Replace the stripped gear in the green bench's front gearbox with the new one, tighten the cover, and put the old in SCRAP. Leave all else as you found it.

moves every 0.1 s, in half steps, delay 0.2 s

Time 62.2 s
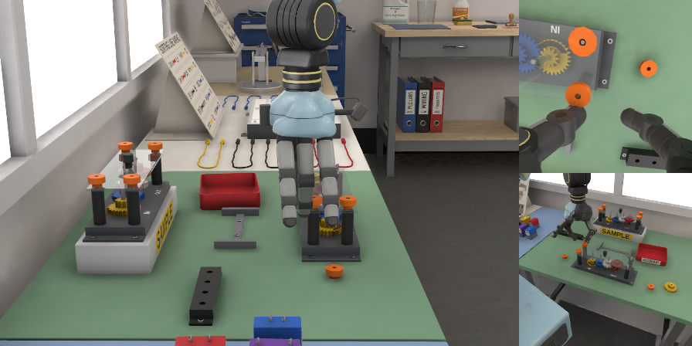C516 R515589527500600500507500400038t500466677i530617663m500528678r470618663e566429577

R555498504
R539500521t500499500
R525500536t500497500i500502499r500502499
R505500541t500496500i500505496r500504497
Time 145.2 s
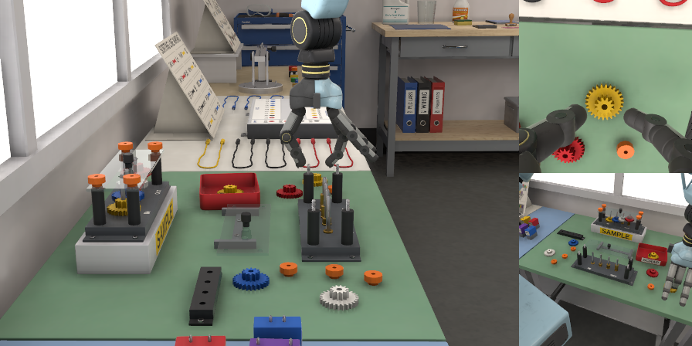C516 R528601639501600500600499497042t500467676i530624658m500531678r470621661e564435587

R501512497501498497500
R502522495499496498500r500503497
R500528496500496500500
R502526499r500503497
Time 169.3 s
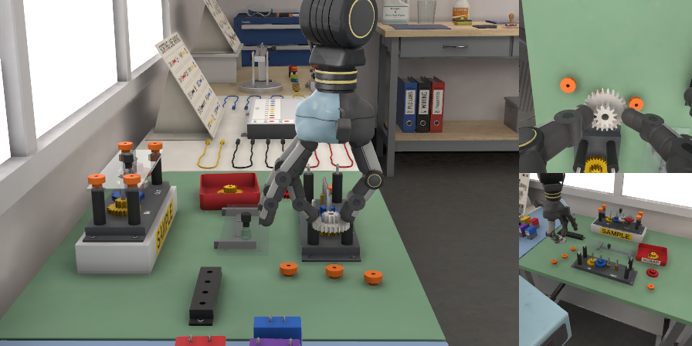C516 R524585509498600499400498501031t500475676i530595677m500529678r470598675e572417543

R492490612500498500500
R489494612
R491498611500498500500
R492500612e514504575
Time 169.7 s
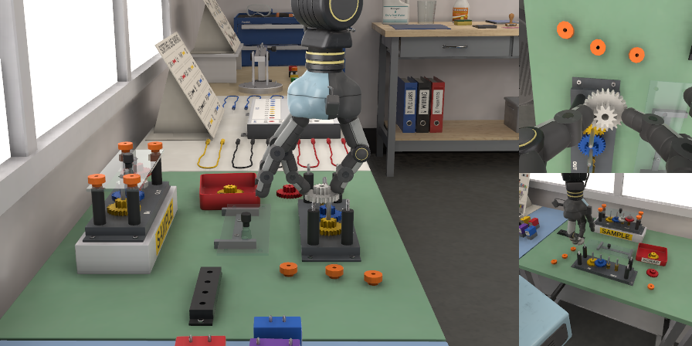C516 R522582532498600499400498500031t500475676i530594677m500529678r470596676e577415558

R492500612
R492500608
R494500600500498500500
R496500583
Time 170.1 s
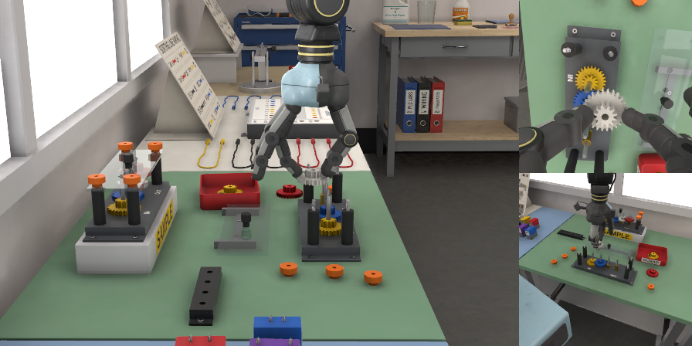C516 R521582553499600499400499499031t500475676i530594677m500529678r470596676e580415573

R497500561
R496500534
R496500514
hold
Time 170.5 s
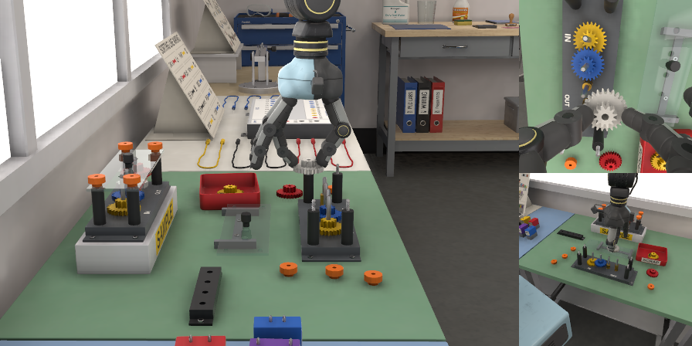C516 R520582571499600498400499498031t500475676i530594677m500529678r470596676e583416584

hold
hold
R520500491
R538506486
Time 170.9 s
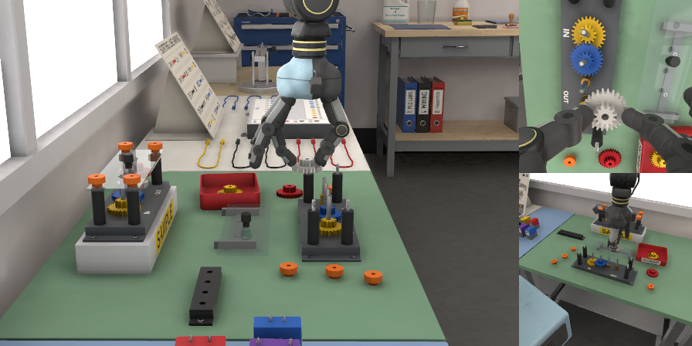C516 R519582572499600499400499498031t500475676i530594677m500529678r470596676e583417585

R543516483
R535528485
R520534491
R508530498
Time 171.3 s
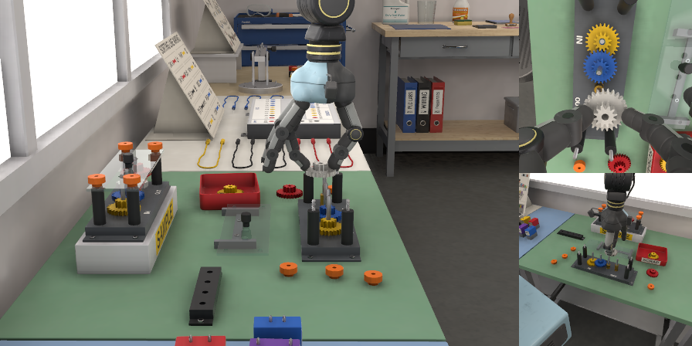C516 R526584569498600499400498498031t500475676i530594677m500529678r470596676e584415582

R503528501
R500528500
R500528500
R500528500
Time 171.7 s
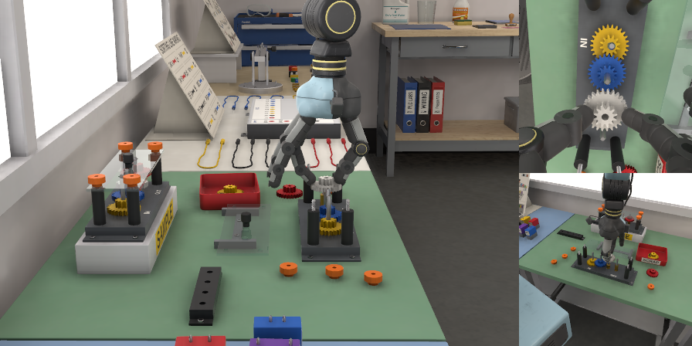C516 R528591569499600499400499498031t500475676i530594677m500529678r470596676e580418581

R500526500
R501524502
R500514500
hold
